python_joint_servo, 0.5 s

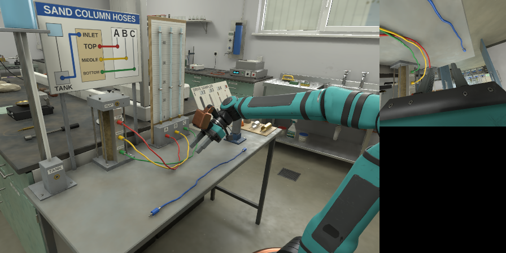R joints 15 -18 124 52 74 -98, 512 53 964, 30 71 -64, -92 38 0, 41. Base. Camera 26 725 1371, 57 -74 -36, -78 -62 4
arm.servo_j([0.267, -0.316, 2.171, 0.913, 1.290, -1.719])
arm.gripper.move(0.041)
base.move(0.000, 0.000, 0.000)

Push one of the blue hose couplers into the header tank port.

arm.servo_j([0.168, -0.317, 2.186, 0.916, 1.284, -1.731])
